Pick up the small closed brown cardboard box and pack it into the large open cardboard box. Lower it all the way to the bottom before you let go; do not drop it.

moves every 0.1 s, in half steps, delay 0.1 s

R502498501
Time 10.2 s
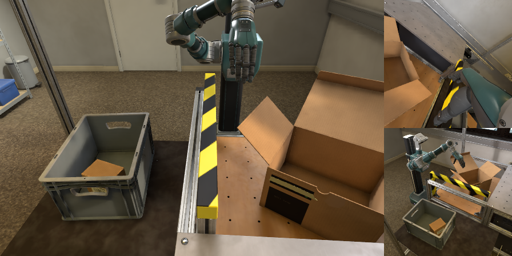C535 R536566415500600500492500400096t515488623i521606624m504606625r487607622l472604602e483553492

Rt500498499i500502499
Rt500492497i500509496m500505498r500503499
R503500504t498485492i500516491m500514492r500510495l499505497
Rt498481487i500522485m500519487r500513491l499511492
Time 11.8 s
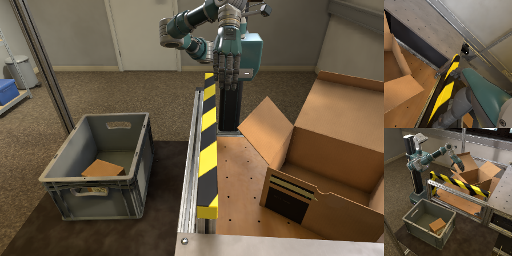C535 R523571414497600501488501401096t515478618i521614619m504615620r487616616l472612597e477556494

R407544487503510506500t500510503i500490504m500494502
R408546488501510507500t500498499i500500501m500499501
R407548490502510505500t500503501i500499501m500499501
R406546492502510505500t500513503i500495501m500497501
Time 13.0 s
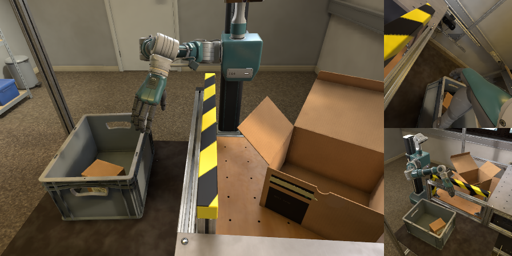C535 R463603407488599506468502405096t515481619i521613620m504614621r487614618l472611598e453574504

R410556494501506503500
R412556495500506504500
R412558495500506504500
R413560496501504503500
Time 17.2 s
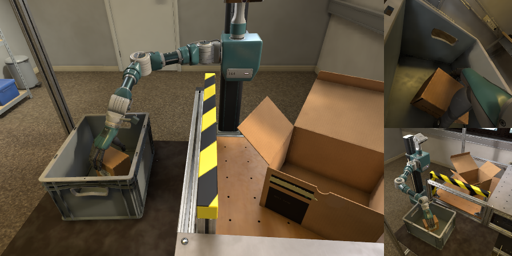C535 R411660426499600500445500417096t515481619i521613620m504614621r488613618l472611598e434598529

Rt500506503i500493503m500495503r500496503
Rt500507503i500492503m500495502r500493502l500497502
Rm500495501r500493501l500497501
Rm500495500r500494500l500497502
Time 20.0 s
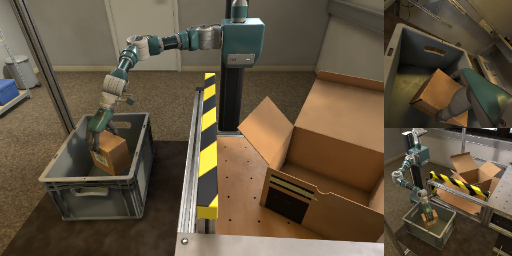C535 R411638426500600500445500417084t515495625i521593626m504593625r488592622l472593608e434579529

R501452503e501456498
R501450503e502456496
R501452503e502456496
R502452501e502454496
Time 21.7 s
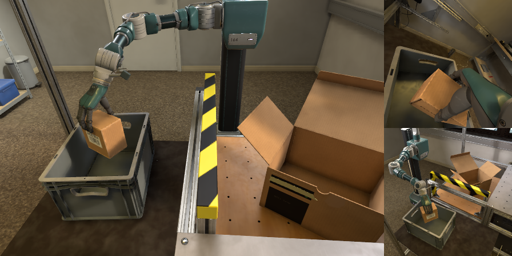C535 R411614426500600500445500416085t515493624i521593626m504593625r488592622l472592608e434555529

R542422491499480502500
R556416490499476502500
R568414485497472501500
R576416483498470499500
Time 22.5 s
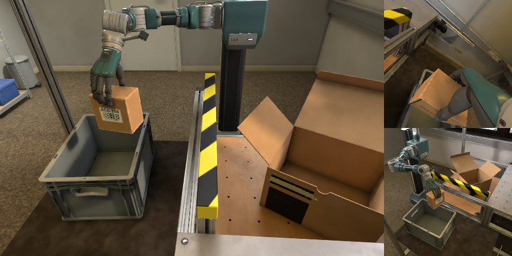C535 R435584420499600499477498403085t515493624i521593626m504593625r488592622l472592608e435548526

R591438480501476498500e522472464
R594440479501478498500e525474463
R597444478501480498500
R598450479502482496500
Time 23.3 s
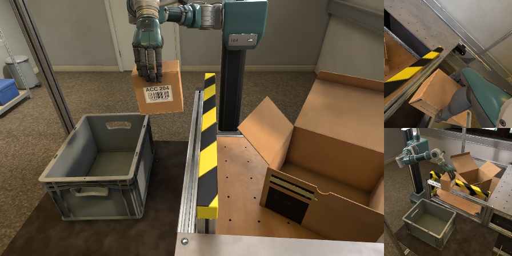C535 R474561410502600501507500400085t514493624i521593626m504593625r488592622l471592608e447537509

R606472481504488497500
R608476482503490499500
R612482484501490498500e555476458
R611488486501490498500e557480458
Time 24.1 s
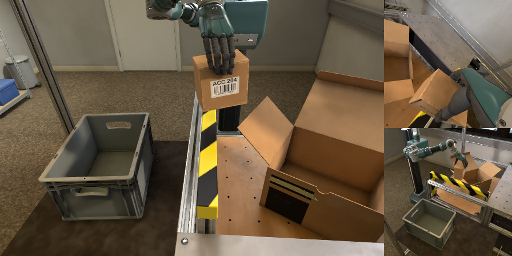C535 R519555402505600504522503402085t514493624i521593626m504593625r488592622l472592608e469530490

R610522495500494500500
R609526496500494500500
R607532500499494502500t499528503m500487499
R605536503497494501500
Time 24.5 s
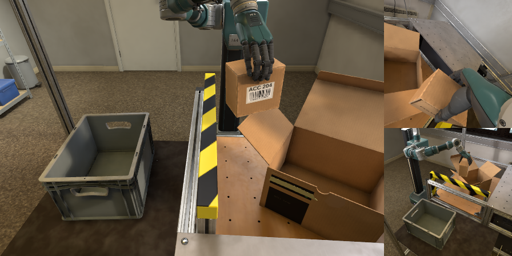C535 R542559400504600505526504404085t514493624i521593626m504593625r488592622l472592608e483530483

R603542504497494501500
R601546503497496501500
R600550505496496503500
R599554507497494501500
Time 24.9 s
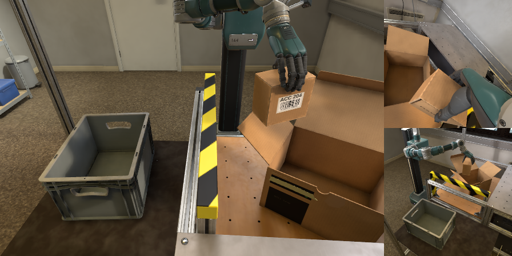C535 R563567400503600504530503405085t515493625i521593626m504593625r488592622l472592608e496533478

R596556508497494501500
R594558508496496503500
R591562509495496502500
R587564512495496502500
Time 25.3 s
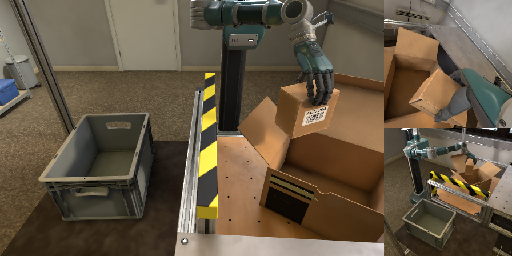C535 R583579400501600503533502406085t515493625i521593626m504593625r488592622l472592608e510537475

R577562510497496501500
R566556509497498501500
R551550507497498501500
R539544508
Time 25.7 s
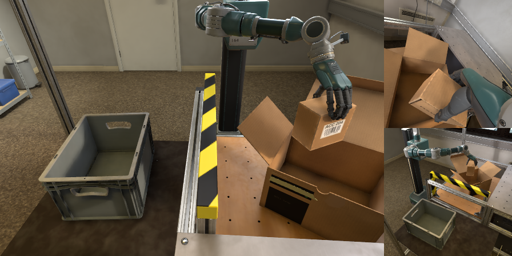C535 R599592402500600501536500407085t515493625i521593626m504593625r488592622l472592608e524544475

R523534504e523530504
R512526502e512532502
R505512503
hold
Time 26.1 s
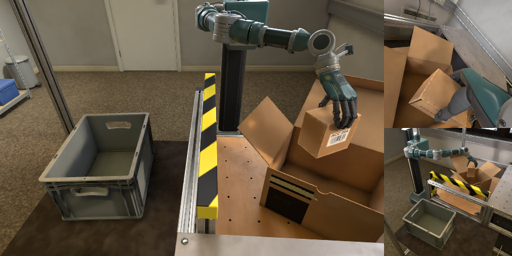C535 R605600402500600500536500407085t515493625i521593626m504593625r488592622l472592608e529550475

hold
hold
Rt498527503l499499501
hold
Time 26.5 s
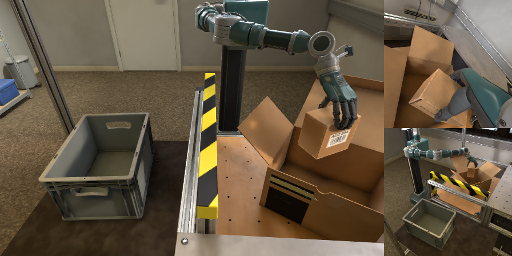C535 R606601402500600500536500407085t515493625i521593626m504593625r488592622l472592608e529550475

R497500501
hold
R496500503
hold
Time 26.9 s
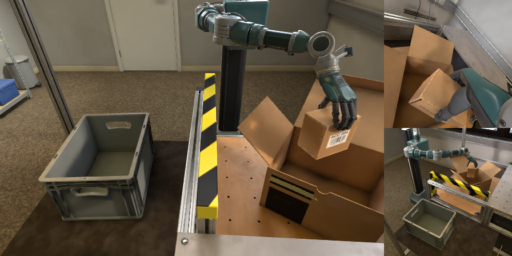C535 R605601402500600500536500407085t515493624i521593626m504593625r488592622l471592608e529550475

hold
hold
R500512500
R496528498
R496550495500502500500
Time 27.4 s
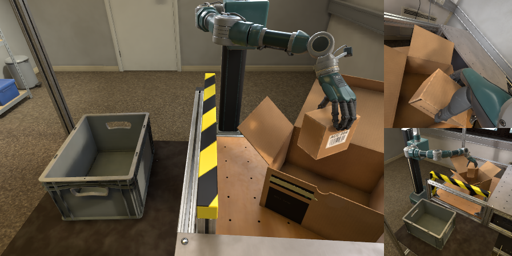C535 R605602402500600500536500407085t515493624i521593626m504593625r488592622l471592608e529551475

R496564495
R496580495e509556505
R494594494498502499500e510570508
R496602495499504497500i499486501l501499500e517568511
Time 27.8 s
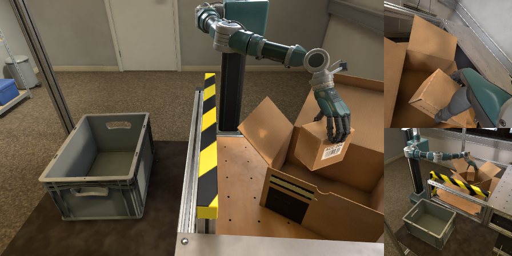C535 R604615400500600500536500407085t515493624i521593626m504592625r488592622l471592608e530558475

R497602496e529560514
R496592498e532556516
R498584499
R498568499
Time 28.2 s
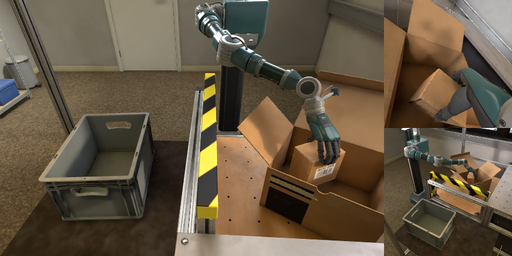C535 R603636399501600500534500406085t515493624i520593626m504592625r488592622l472591609e534571478

R499556502
R499538502
R498528504500502500500
hold
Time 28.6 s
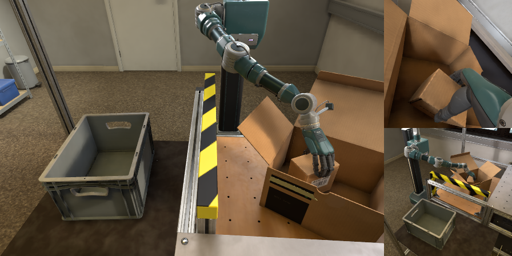C535 R603649399501600500534500406085t515493624i520593626m504592625r488592622l472591609e541578482

R498504504
hold
hold
hold
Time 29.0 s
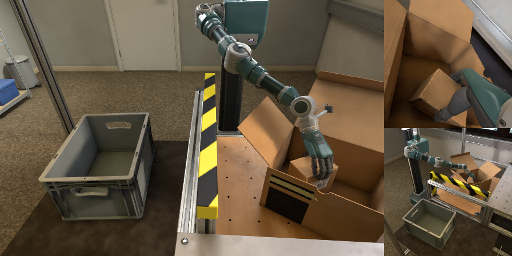C535 R603651399501600500533500406085t515493624i520593626m504592625r488592622l472591609e542579483

hold
R501500503t497527503i501486501r501494500l499501500
R501504503
R500506504
R498508504
R496508503
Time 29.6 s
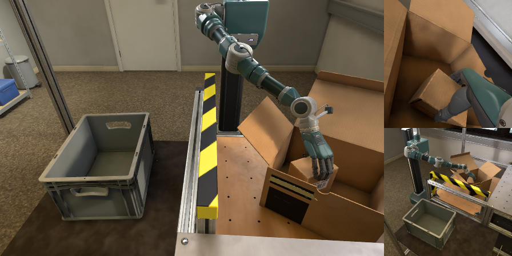C535 R603652399501600500533500406085t515493624i521593626m504592625r488592622l471592608e544580484

R498510504
R500508504
R500508504
R496508503
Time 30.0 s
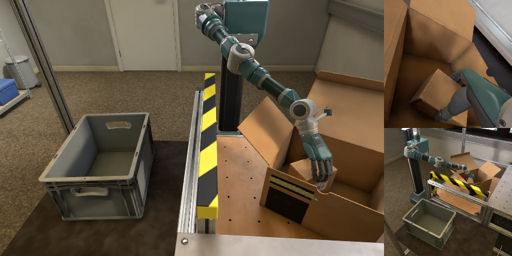C535 R603654399501600500533500406085t515493624i521593626m504592625r488592622l472593608e546581485

R498498504
R496496503
hold
hold
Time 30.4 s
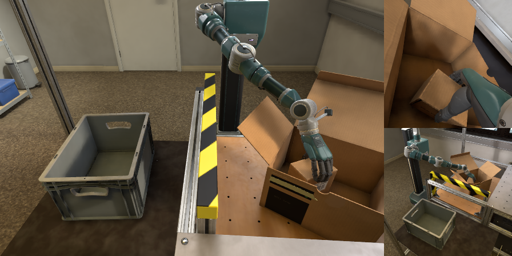C535 R603654399501600500533500406085t514493624i521593626m504592625r488592622l472593608e547581485

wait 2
Rt498520503i499490501m500491500r500495500l501499500
R498500504t499507501i500497500m500497500r500498500l501500500
Rt500499500i500501500m500501500r500501500l500501500
Rt500499499m500501500r500502500
Rt500499499i500502500m500502500r500502500l499502499
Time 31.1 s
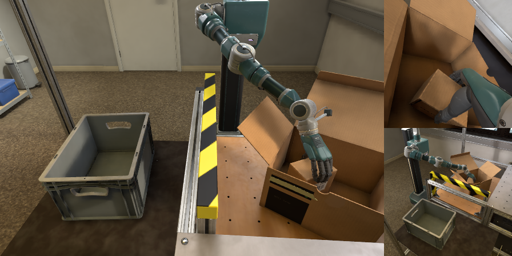C535 R603654399501600500533500406089t515490624i521594626m504593626r488593622l472593608e547581485

Rt499498499i500502501m500502500r500503500l499503499
Rt500493496i500508499m500507500r500507500l499506497
Rt500490495i500512496m500514499r500511499l499512494
Ri500512495m500514498r500513498l500512494
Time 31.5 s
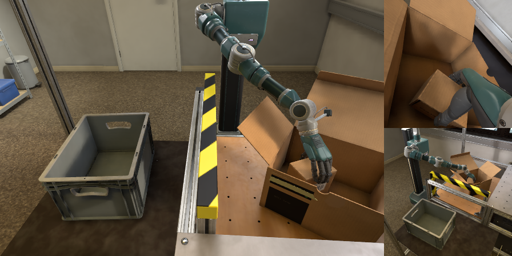C535 R603654399501600500533500406096t515486621i521601626m504598626r488599622l472595607e547581485

Rt500497499i500508496r500510498
R498494504t500501501i500505497l501504497
R498484504t500503502i500504498m500501499l500503498
R498468504
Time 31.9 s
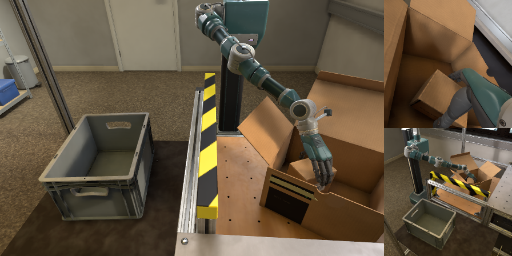C535 R603654399501600500533500406096t515482619i521606624m504610624r488610620l472606601e546581485

R498450504
R498434504
R498416504
R497404505
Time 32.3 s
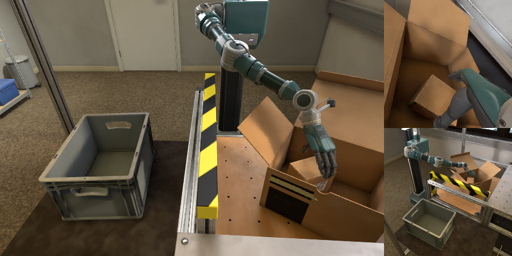C535 R603643399501600500533499406096t515484621i521606624m504610623r488610620l472608600e539576481

R498396504
R498396504
R499404502
R499416502
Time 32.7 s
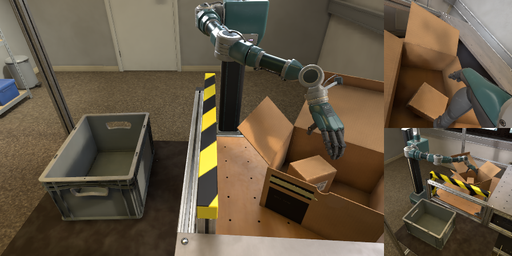C535 R603621399501600499533499406096t515484621i521606624m504610623r488610620l472608600e531565476

R499430502
R498442504
R499458502
R501470503
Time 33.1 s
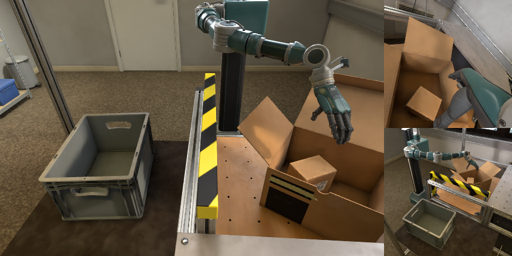C535 R603608399501600500533499406096t515484621i521606624m504610623r488610620l472608600e529556475

R501486503
hold
R499498502
R501498503
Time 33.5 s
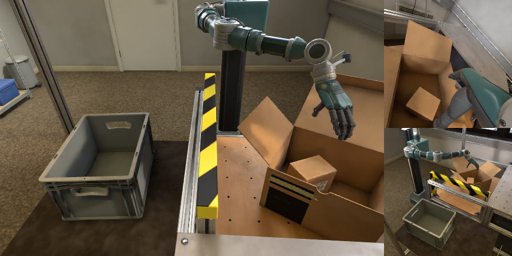C535 R603605399501600500533500406096t515484621i521606624m504610623r488610620l472608600e529554475

hold
hold
hold
hold
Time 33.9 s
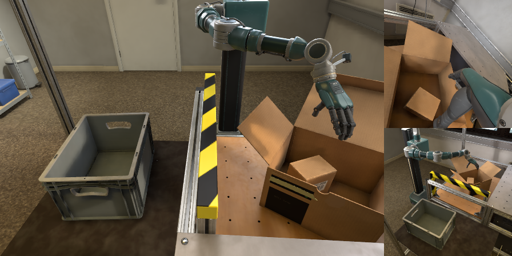C535 R603605399501600500533500406096t515484621i521606624m504610623r488610620l472608600e529554475

hold
hold
hold
hold
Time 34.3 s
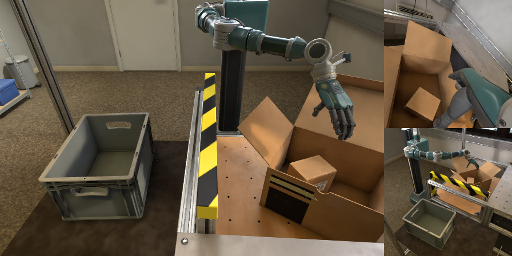C535 R603605399501600500533499406096t515484621i521606624m504610623r488610620l472608600e529554475

done
